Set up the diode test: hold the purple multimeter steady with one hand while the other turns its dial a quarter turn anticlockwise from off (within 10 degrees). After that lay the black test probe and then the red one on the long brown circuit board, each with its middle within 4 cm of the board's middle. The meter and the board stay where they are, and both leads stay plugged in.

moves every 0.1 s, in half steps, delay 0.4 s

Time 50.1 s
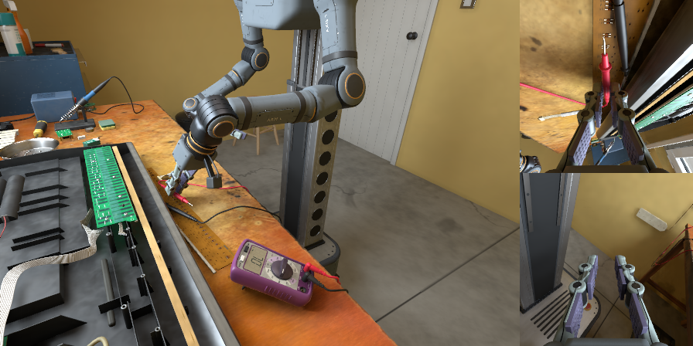C528 R484602510582526449459465416024e497544572 L451596405450584521432476431009e549542435

hold
L501498502500500500514
L501498502500500500509
hold
hold
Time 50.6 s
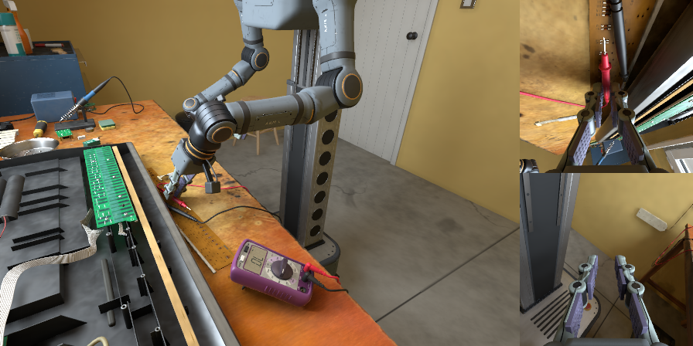C528 R484602510582526449459465416024e497544572 L450598404450584520432476431009e548543435

L506490499
L514474496
L527456497
L542440501
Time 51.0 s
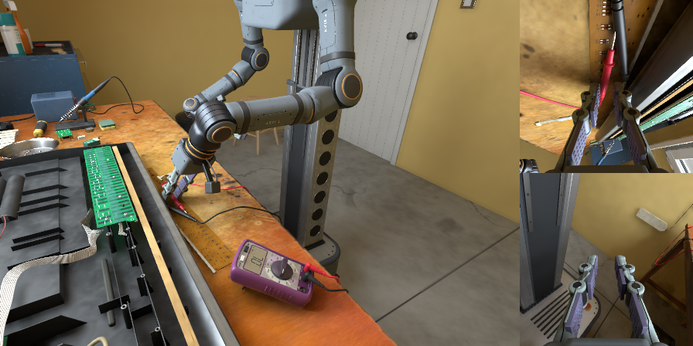C528 R484602510582526449459465416024e497544572 L450598404450584521432476431018e548543435

L552432510500498500522
L560426518
L560428522500500500500
L556434524
